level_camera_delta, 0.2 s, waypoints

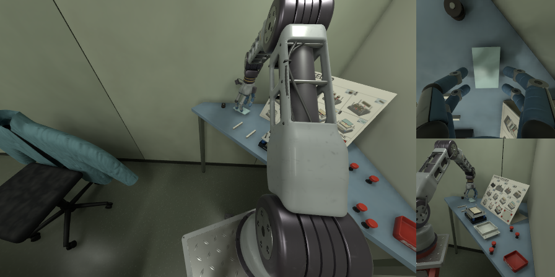R 217 478 729, 0 100 0, 75 0 67, 63, tips 19 -39 147, 18 39 147, -18 39 147, -18 -39 147. Base. Camera 527, 0 73 69, 100 0 0

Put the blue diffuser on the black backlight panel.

R496508508501500500499i500500500m500500500r500500500
